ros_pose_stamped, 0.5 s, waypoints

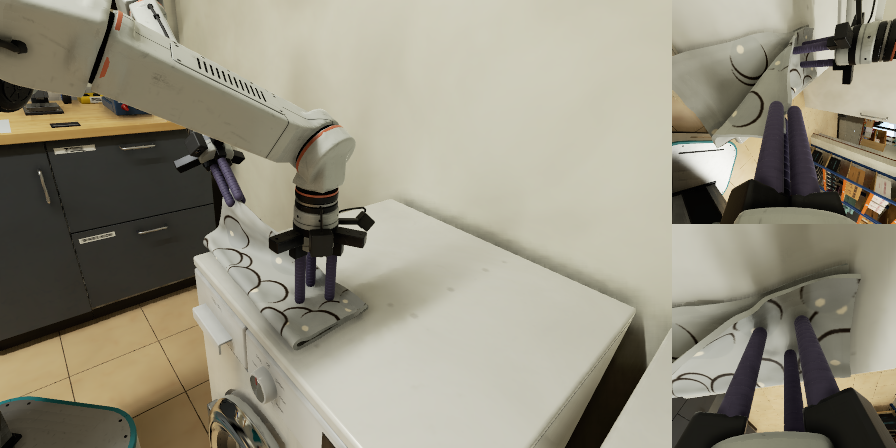R 712 82 29, 0 1 -100, 98 -20 0, 40. L 540 214 126, 55 -56 -61, 43 -44 79, 8. Camera 777 -424 406, -6 90 -44, 99 10 6
right_pose: {position: {x: 0.7124, y: 0.0817, z: 0.0292}, orientation: {x: -0.776, y: -0.631, z: -0.003, w: 0.001}}
right_gripper: {position: 0.0402}
left_pose: {position: {x: 0.5405, y: 0.2138, z: 0.1261}, orientation: {x: 0.831, y: 0.342, z: 0.166, w: 0.406}}
left_gripper: {position: 0.0081}

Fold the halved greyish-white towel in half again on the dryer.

right_pose: {position: {x: 0.7117, y: 0.0811, z: 0.0259}, orientation: {x: -0.775, y: -0.631, z: -0.001, w: 0.002}}
right_gripper: {position: 0.0403}
left_pose: {position: {x: 0.5506, y: 0.2419, z: 0.1002}, orientation: {x: 0.831, y: 0.342, z: 0.167, w: 0.405}}
left_gripper: {position: 0.0049}
